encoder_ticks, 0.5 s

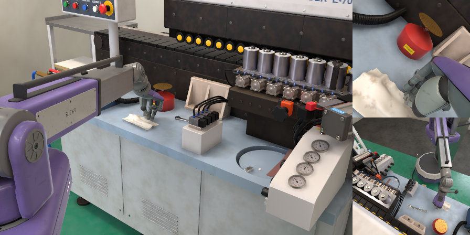R joints -70 82 253 -16 -50 29, 353 771 57, -3 -3 -100, 67 74 -4, 0, tips 16 43 119, 23 58 122, 6 58 121, -8 29 70, -17 31 60. Torso joints 491. Camera 297 -590 669, 11 90 -41, 99 -11 2
1249,2976,253,1861,1480,2382,0,16,43,119,23,58,122,6,58,121,-8,29,70,-17,31,60,491

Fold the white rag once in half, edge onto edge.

1228,2980,258,1799,1454,2491,28,15,26,122,24,69,123,7,69,123,-8,31,77,-18,32,70,491
